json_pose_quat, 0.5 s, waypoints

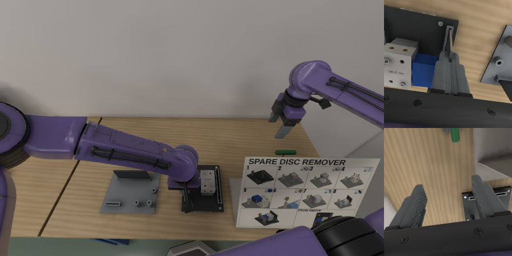R 423 -414 261, 1 1 -100, -97 25 -1, 68. L 328 -44 125, 0 0 -100, 26 97 0, 2. Base. Camera 126 -19 705, 63 -16 -76, -24 -97 0
{"right": {"position": [0.423, -0.414, 0.261], "rotation": [0.007, -0.611, 0.792, 0.002], "gripper": 0.068}, "left": {"position": [0.328, -0.044, 0.125], "rotation": [0.001, 0.129, 0.992, 0.001], "gripper": 0.002}, "base": [0.000, 0.000, 0.000]}

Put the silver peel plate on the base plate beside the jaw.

{"left": {"position": [0.329, -0.045, 0.121], "gripper": 0.000}}
